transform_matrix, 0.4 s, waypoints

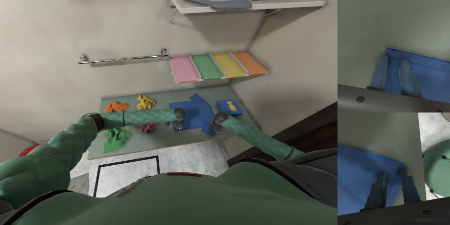R 465 -411 774, 0 -1 -100, -100 -2 0, 23. L 543 -144 774, 1 0 -100, 100 2 1, 20. Base. Head -9 54. Camera 131 -16 1603, 57 -8 -82, -15 -99 0
right matrix: 0.021 -1.000 -0.004 0.465 -1.000 -0.021 -0.007 -0.411 0.007 0.004 -1.000 0.774; gripper: 0.023
left matrix: -0.018 1.000 0.008 0.543 1.000 0.018 -0.001 -0.144 -0.001 0.008 -1.000 0.774; gripper: 0.020
base: 0.000 0.000 0.000
head: -0.151 0.949

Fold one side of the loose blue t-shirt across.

right matrix: 0.021 -1.000 -0.005 0.465 -1.000 -0.021 -0.006 -0.412 0.006 0.005 -1.000 0.772; gripper: 0.017
left matrix: -0.018 1.000 0.001 0.543 1.000 0.018 0.001 -0.144 0.001 0.001 -1.000 0.772; gripper: 0.015
head: -0.152 0.947
